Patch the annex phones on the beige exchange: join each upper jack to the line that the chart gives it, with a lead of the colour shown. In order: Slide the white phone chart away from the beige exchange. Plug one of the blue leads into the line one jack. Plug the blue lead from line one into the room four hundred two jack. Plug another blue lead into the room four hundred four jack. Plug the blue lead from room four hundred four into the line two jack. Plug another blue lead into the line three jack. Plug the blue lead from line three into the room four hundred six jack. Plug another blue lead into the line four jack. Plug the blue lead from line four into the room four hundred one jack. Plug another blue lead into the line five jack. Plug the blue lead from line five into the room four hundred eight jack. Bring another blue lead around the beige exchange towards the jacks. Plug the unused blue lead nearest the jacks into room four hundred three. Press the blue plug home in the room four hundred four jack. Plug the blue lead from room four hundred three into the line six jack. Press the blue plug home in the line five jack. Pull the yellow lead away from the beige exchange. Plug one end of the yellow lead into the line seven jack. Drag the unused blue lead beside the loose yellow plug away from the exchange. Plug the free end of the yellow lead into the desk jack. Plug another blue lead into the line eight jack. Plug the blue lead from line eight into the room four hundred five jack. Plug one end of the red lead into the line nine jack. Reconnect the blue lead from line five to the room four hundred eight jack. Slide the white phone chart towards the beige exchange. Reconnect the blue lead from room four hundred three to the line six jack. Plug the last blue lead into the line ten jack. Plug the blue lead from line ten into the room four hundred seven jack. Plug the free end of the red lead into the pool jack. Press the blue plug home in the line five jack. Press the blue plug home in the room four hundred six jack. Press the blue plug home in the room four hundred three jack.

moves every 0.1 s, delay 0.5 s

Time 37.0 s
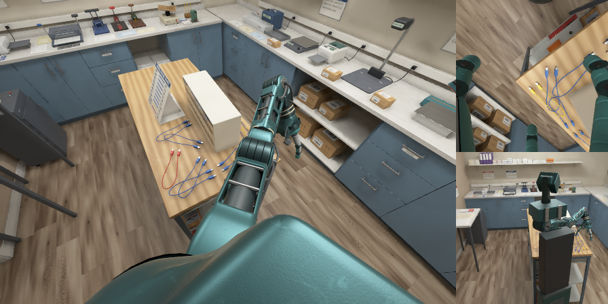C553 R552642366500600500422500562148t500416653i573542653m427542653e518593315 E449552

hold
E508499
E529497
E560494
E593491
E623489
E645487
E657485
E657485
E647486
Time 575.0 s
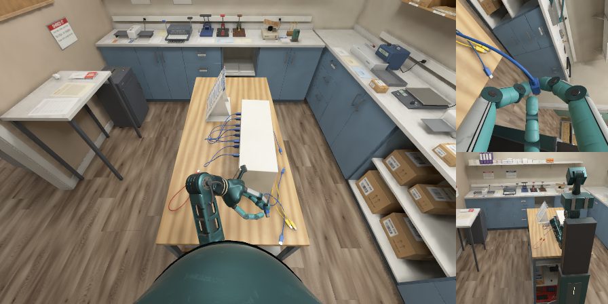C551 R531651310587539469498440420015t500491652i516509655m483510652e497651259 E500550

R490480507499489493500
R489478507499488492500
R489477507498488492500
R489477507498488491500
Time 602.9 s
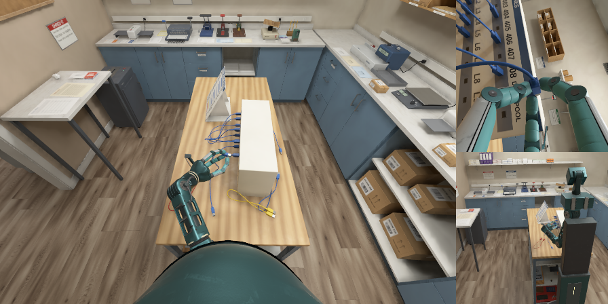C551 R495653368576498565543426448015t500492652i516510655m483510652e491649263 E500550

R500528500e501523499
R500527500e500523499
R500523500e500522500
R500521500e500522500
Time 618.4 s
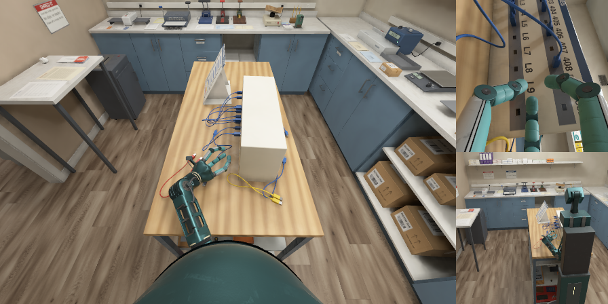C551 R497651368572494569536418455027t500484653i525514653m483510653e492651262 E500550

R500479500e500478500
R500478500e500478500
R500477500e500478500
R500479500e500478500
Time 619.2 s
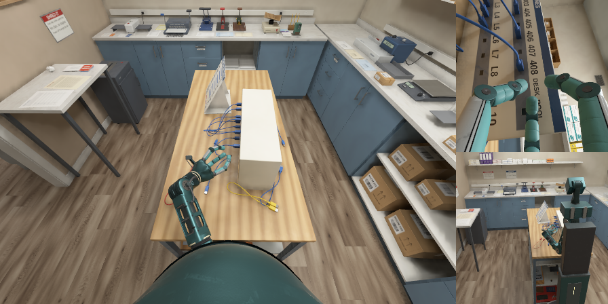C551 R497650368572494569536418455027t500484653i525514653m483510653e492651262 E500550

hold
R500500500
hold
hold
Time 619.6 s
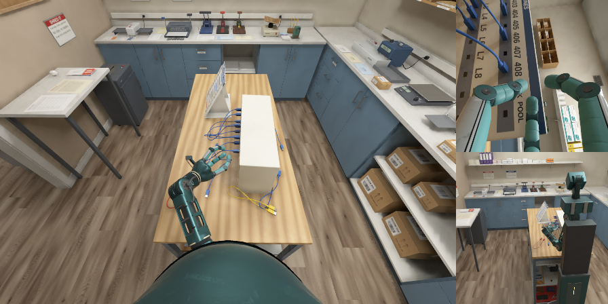C551 R497650368572494569536418455027t500484653i525514653m483510653e492651262 E500550

R500499499
R502498496498501499500
R503497492494501498500
R504497488490500496500
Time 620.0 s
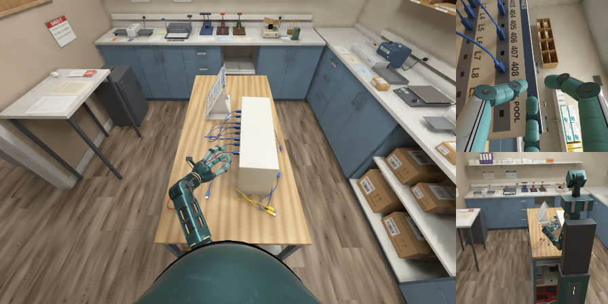C551 R497651368572494569536418455027t500484653i525514653m483510653e492650262 E500550

R504497484487499496500
R503498483485499496500
R502498483485498496500
R501499483485497497500
R500500482485496498500
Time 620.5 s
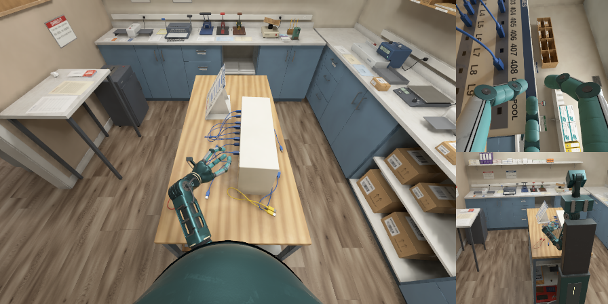C551 R497651366572495569535416458027t500484653i525514653m483510653e492650262 E500550

R499501483486495498500
R498501484487494498500
R498500488490495499500
R499500492493497499500
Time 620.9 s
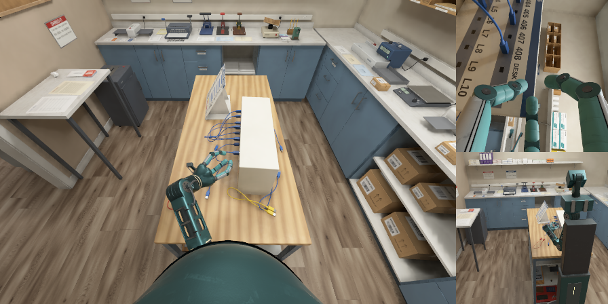C551 R498650360571505571530407477027t500484653i525514653m483510653e493650259 E500550

hold
hold
R500500500
hold
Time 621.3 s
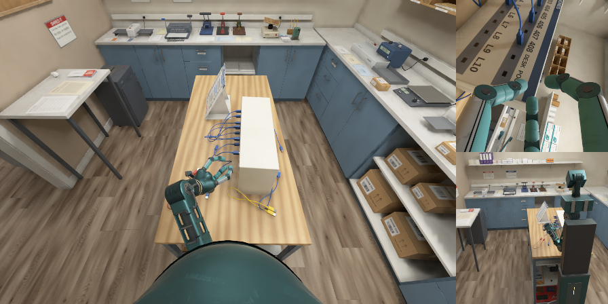C551 R498651352565517574527404498027t500484653i525514653m483510653e494651257 E500550

B499500500
B491500500
B477500500
B461500500
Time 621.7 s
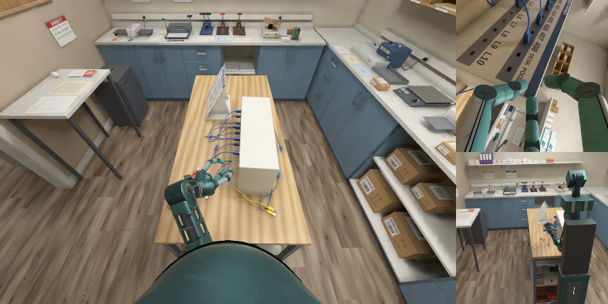C551 R498651350563521574526404505027t500484653i525514653m483510653e494651256 E500550

B449500500
B443500500
B444500499
B453500499
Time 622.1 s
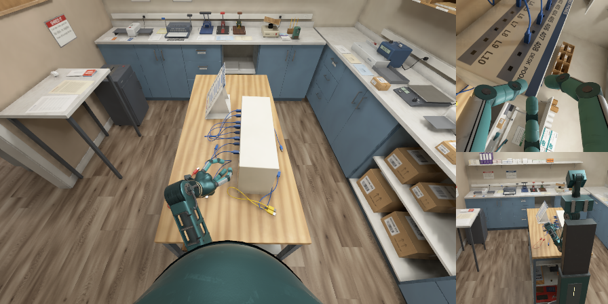C551 R498651350564521574526404505027t500484653i525514653m483510653e494651256 E500550

B467500500
B484500500
B496500503
B501500508
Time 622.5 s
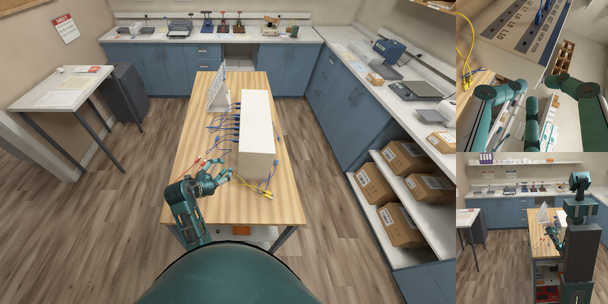C551 R498651351564521574526404505027t500484653i525514653m483510653e494651261 E500550

B501500516
B500500524
R499498497 B500500531
B500500537
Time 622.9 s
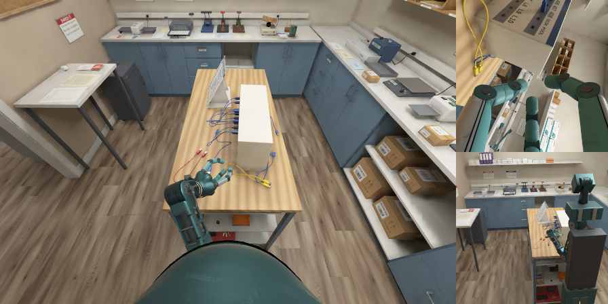C551 R498651351563521574526404504027t500484653i525514653m483510653e494651258 E500550

R499500500 B500500543
R499501502 B500500550
B500500556
B500500561
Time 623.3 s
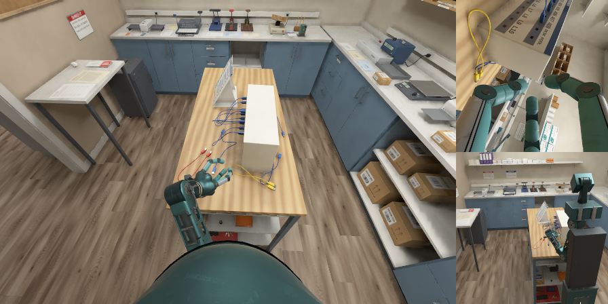C551 R498651350564521574527404505027t500484653i525514653m483510653e494651256 E500550

B500500566
B500500571
B500500575
B500500579
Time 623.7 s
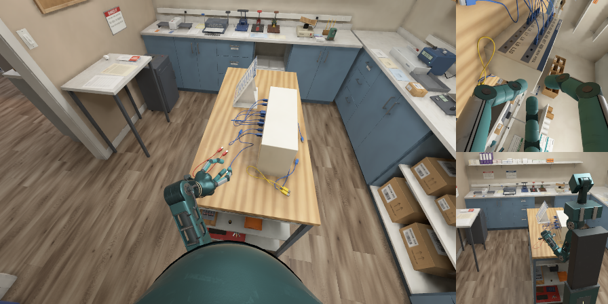C551 R497651350564521574527404505027t500484653i525514653m483510653e495651256 E500550

B500500582
R499500500 B500500585
B500500586
B500500588
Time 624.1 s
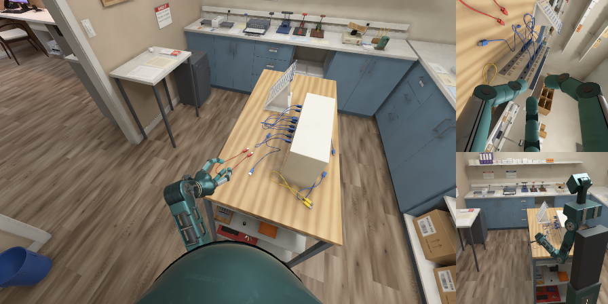C551 R497651350564521574526404505027t500484653i525514653m483510653e495651257 E500550

B500500589
B500500589
B500500589
B500500588
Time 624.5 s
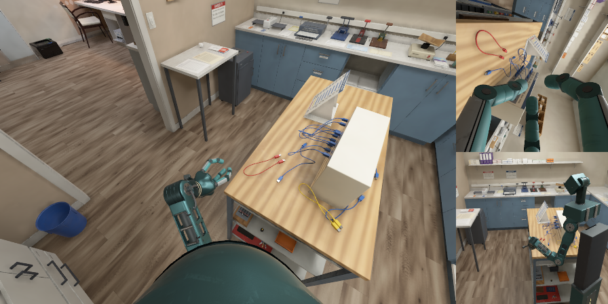C551 R497651350564521574526404505027t500484653i525514653m483510653e495651257 E500550

B500500587
B500500584
B500500581
B500500578
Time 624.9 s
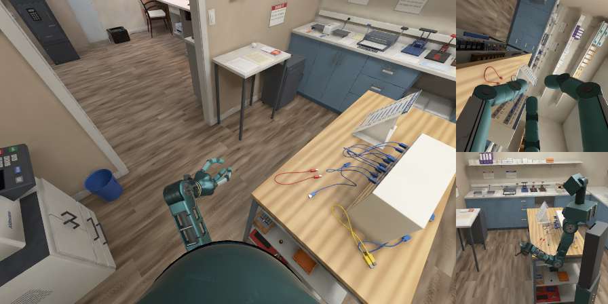C551 R497651350564521574526404505027t500484653i525514653m483510653e495651257 E500550

B500500574
B500500570
B500500565
R501500500 B500500560
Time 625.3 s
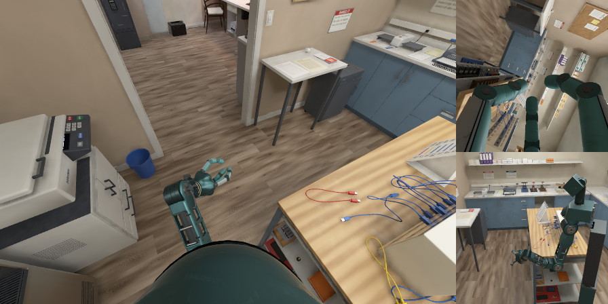C551 R497651350564521574526404505027t500484653i525514653m483510653e495651257 E500550

B500500553
B500500547
B500500541
B500500535
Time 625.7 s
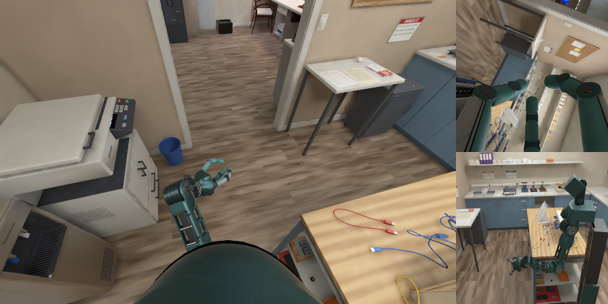C551 R497651350564521574526404505027t500484653i525514653m483510653e495651257 E500550

B500500528
R501500500 B500500521
B500500514
hold
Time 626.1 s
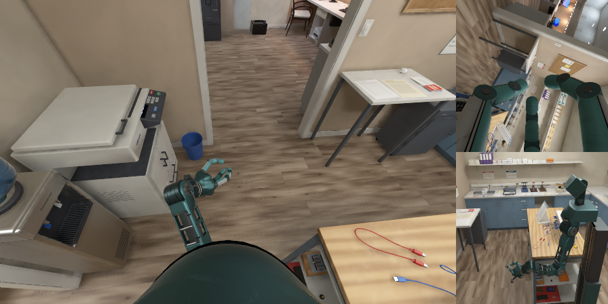C551 R497651350564521574526404505027t500484653i525514653m483510653e495651257 E500550

R501500500 B504500501
B513500499
B525500500
B536500500
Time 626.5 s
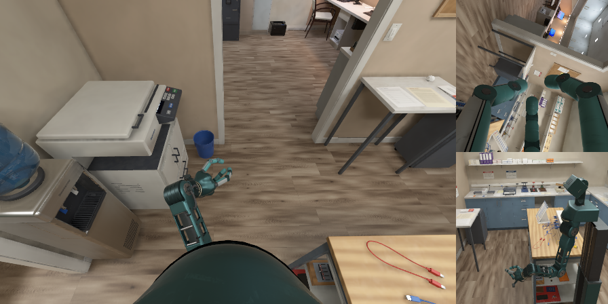C551 R497651350564521574526404505027t500484653i525514653m483510653e494651257 E500550

B545500500
B553500500
B560500500
B566500500
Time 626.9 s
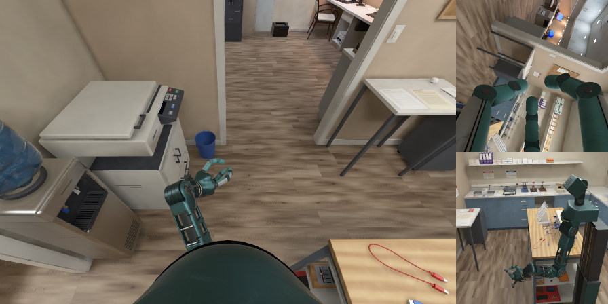C551 R497650351564521574526404504027t500484653i525514653m483510653e494651257 E500550

B570500500
B571500501
B570500501
B568500501
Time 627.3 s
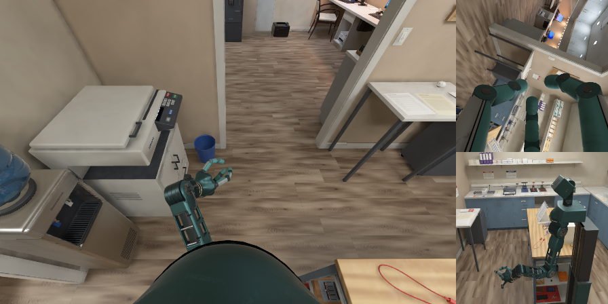C551 R498651350563521574526404505027t500484653i525514653m483510653e494651253 E500550

B564500500
B558500500
B551500500
B542500500
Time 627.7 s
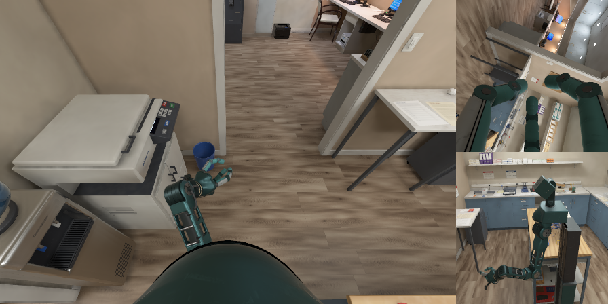C551 R498651350564521574526404505027t500484653i525514653m483510653e494651253 E500550

B531500500
B520500500
B510500500
B504500497
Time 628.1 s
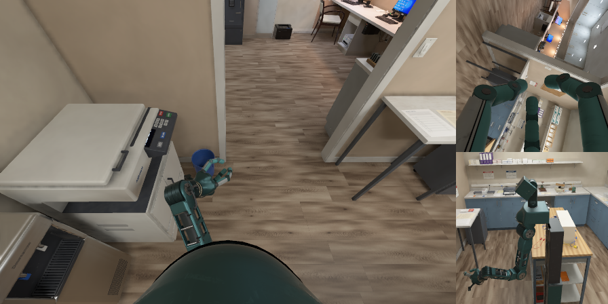C551 R498651350564521574526404505027t500484653i525514653m483510653e494651253 E500550

B506500491
B512500483
B518500476
R501502505 B524499469
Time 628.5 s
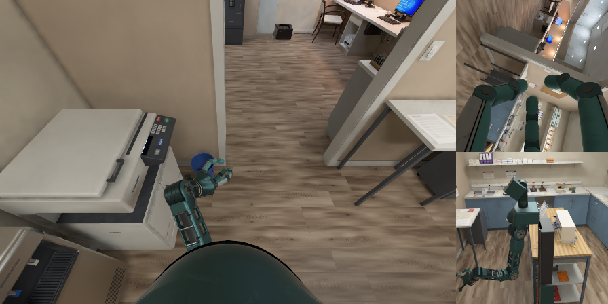C551 R498651350564521574526404505027t500484653i525514653m483510653e494651255 E500550

B530499462
B535499456
R501500500 B539498450
B544498443
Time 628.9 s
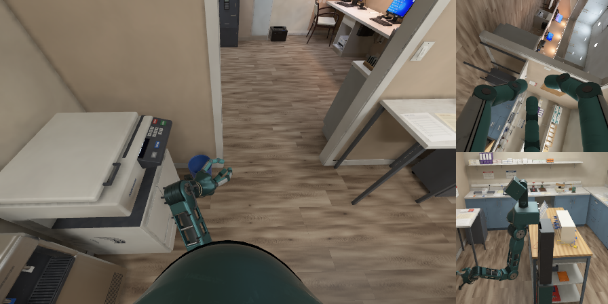C551 R498650351564521574526404504027t500484653i525514653m483510653e494651257 E500550

B548497439
B552497434
R502501502 B556496429
B559496425
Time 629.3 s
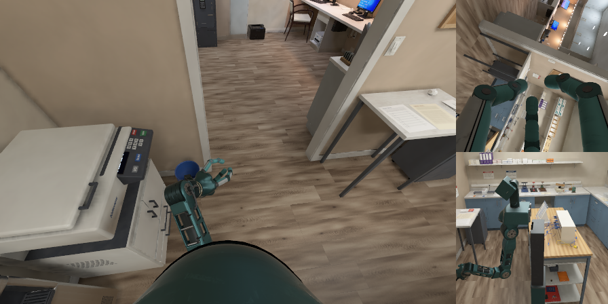C551 R498651350564521574526404505027t500484653i525514653m483510653e494651255 E500550

B562496422
B564495419
B566495415
B567494413
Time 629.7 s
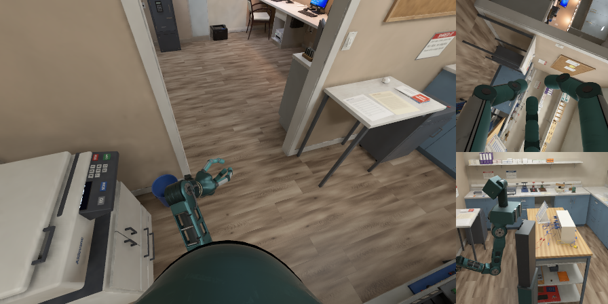C551 R498651350564521574526404505027t500484653i525514653m483510653e494651254 E500550

B569494413
R502500500500501500500 B569494413
B569494414
R501500500 B569494413
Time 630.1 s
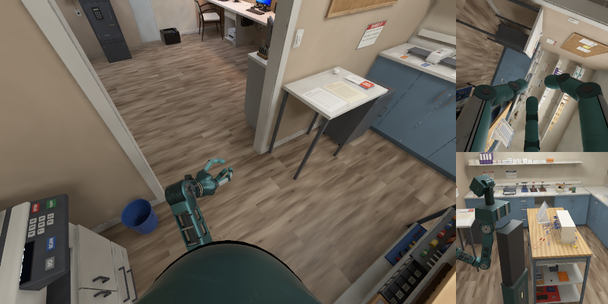C551 R498651351564521574526404505027t500484653i525514653m483510653e494651253 E500550

B569494414
B567494416
B564495419
B562495422
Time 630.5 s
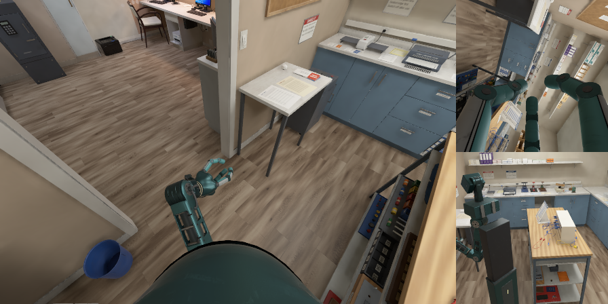C551 R498651350564521574526404505027t500484653i525514653m483510653e494651253 E500550

B560495424
B557495428
B554496434
B550496439
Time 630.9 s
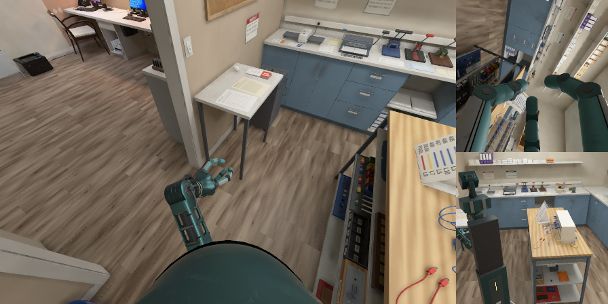C551 R498651350564521574526404505027t500484653i525514653m483510653e494651253 E500550

B545497443
B541497449
R500499498 B536498457
B531498463
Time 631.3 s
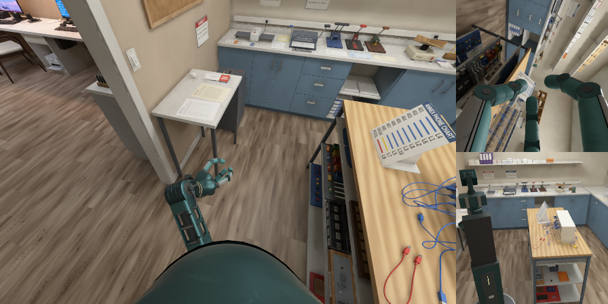C551 R498651350564521574526404505027t500484653i525514653m483510653e494651253 E500550

B526498470
R499499499500499500500 B520499477
B515499486
R499499498 B509499490
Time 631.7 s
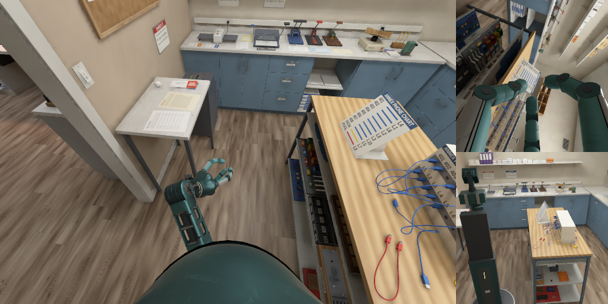C551 R498651350564521574526404505027t500484653i525514653m483510653e494651254 E500550

B505499495
B506499498
B515499499
B527499500
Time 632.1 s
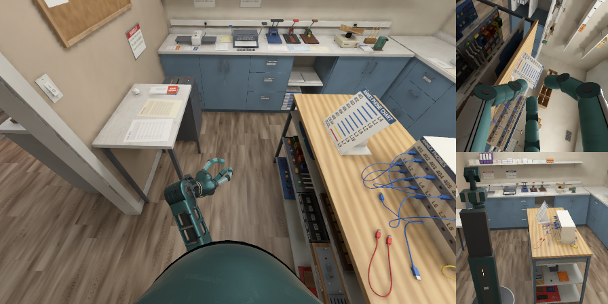C551 R498651350564521574526404505027t500484653i525514653m483510653e494651255 E500550

B539499505
B549500508
B557500510
B563501509
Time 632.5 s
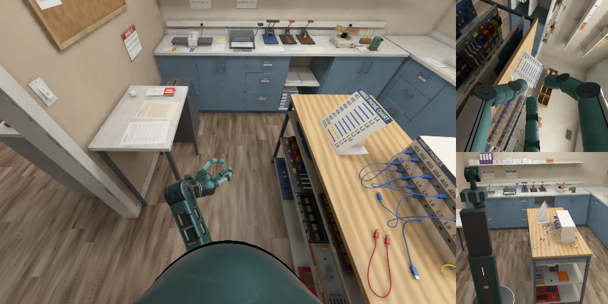C551 R498651351564521574526404505027t500484653i525514653m483510653e494651257 E500550

B567501509
R500500499 B569502508
B569502507
B567502505
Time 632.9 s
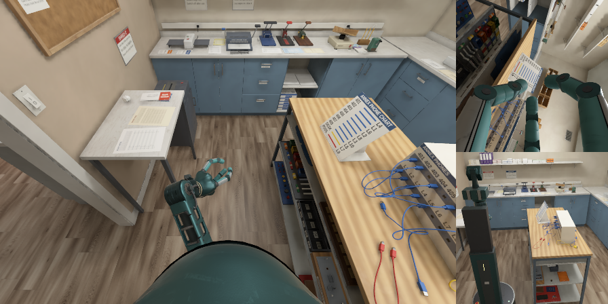C551 R498651351563521574526404505027t500484653i525514653m483510653e494651254 E500550

B563502502
B556502502
B547501500
B537501499
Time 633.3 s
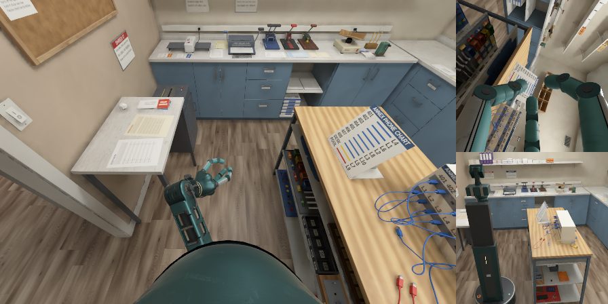C551 R498651350564521574526404505027t500484653i525514653m483510653e494651253 E500550

B526501499
B514501500
B505501496
B502501492
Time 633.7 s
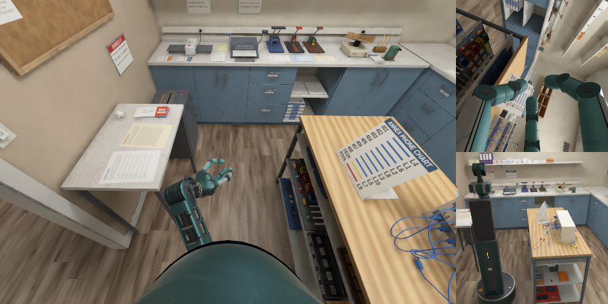C551 R498651350564521574526404505027t500484653i525514653m483510653e494651253 E500550

B502501485
B504501479
B506501472
B508501465
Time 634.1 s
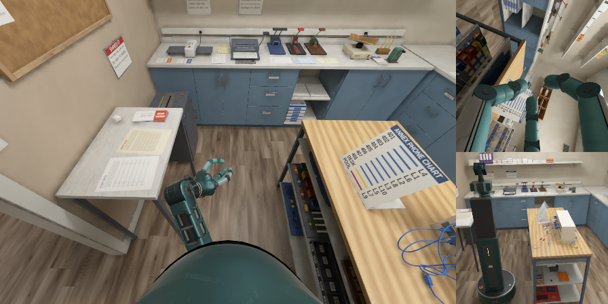C551 R498651350564521574526404505027t500484653i525514653m483510653e494651255 E500550

B509501457
R501500500 B510501451
B511501446
B513501440
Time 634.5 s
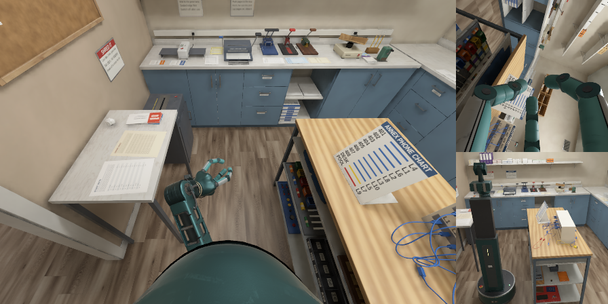C551 R498651351564521574526404505027t500484653i525514653m483510653e494651257 E500550

R501500501 B514500434
B515500428
B516500424
B517500420
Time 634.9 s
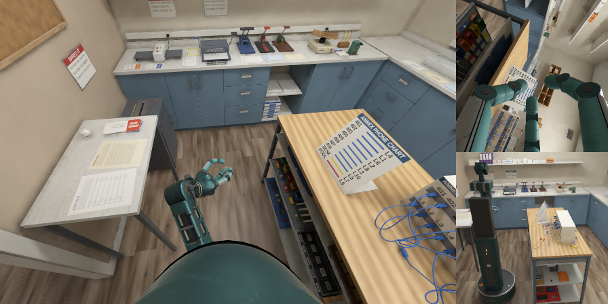C551 R498651350564521574526404505027t500484653i525514653m483510653e494651256 E500550

R501500499 B518500415
R501500499500501500500 B519499410
B519499407
B519499406
